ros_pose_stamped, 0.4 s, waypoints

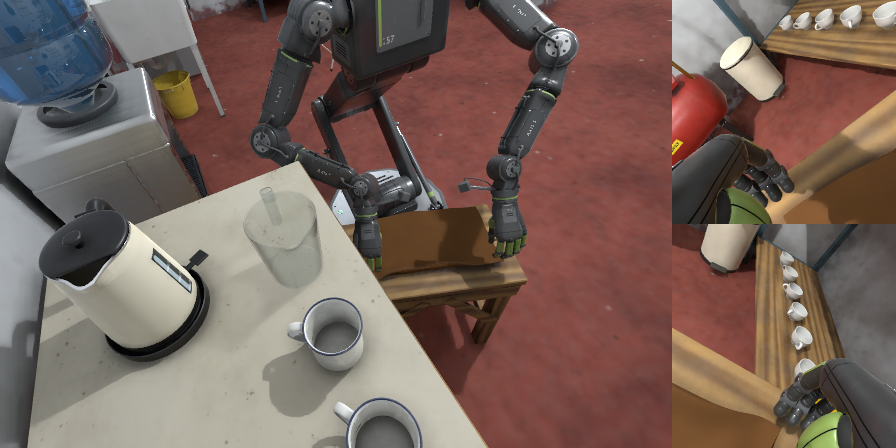R 401 -274 547, 0 1 -100, 89 -45 0, 31, tips 15 24 124, 21 70 125, 4 69 125, -12 70 121, -27 72 109. L 524 37 549, -3 1 -100, -93 36 3, 30, tips 15 -24 124, 21 -70 126, 4 -70 125, -12 -70 121, -28 -72 109. Camera 898 -523 1375, -62 20 -76, 43 90 -12
right_pose: {position: {x: 0.4015, y: -0.2736, z: 0.5467}, orientation: {x: -0.852, y: -0.523, z: -0.002, w: 0.004}}
right_gripper: {position: 0.0305}
right_thumb: {thumb_x: 0.0152, thumb_y: 0.0240, thumb_z: 0.1242}
right_index: {index_x: 0.0211, index_y: 0.0698, index_z: 0.1252}
right_middle: {middle_x: 0.0040, middle_y: 0.0694, middle_z: 0.1253}
right_ring: {ring_x: -0.0123, ring_y: 0.0702, ring_z: 0.1213}
right_little: {little_x: -0.0275, little_y: 0.0717, little_z: 0.1094}
left_pose: {position: {x: 0.5243, y: 0.0370, z: 0.5486}, orientation: {x: 0.564, y: -0.826, z: -0.013, w: 0.007}}
left_gripper: {position: 0.0304}
left_thumb: {thumb_x: 0.0149, thumb_y: -0.0243, thumb_z: 0.1243}
left_index: {index_x: 0.0209, index_y: -0.0698, index_z: 0.1256}
left_middle: {middle_x: 0.0041, middle_y: -0.0695, middle_z: 0.1254}
left_ring: {ring_x: -0.0123, ring_y: -0.0695, ring_z: 0.1213}
left_little: {little_x: -0.0280, little_y: -0.0718, little_z: 0.1093}

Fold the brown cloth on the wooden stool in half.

right_pose: {position: {x: 0.3985, y: -0.2719, z: 0.5587}, orientation: {x: -0.852, y: -0.523, z: -0.002, w: 0.005}}
right_gripper: {position: 0.0307}
right_thumb: {thumb_x: 0.0153, thumb_y: 0.0241, thumb_z: 0.1242}
right_index: {index_x: 0.0212, index_y: 0.0700, index_z: 0.1254}
right_middle: {middle_x: 0.0039, middle_y: 0.0695, middle_z: 0.1251}
right_ring: {ring_x: -0.0122, ring_y: 0.0698, ring_z: 0.1216}
right_little: {little_x: -0.0280, little_y: 0.0717, little_z: 0.1093}
left_pose: {position: {x: 0.5205, y: 0.0377, z: 0.5608}, orientation: {x: 0.563, y: -0.826, z: -0.014, w: 0.009}}
left_index: {index_x: 0.0209, index_y: -0.0702, index_z: 0.1252}
left_middle: {middle_x: 0.0043, middle_y: -0.0698, middle_z: 0.1251}
left_ring: {ring_x: -0.0122, ring_y: -0.0696, ring_z: 0.1213}
left_little: {little_x: -0.0278, little_y: -0.0715, little_z: 0.1093}
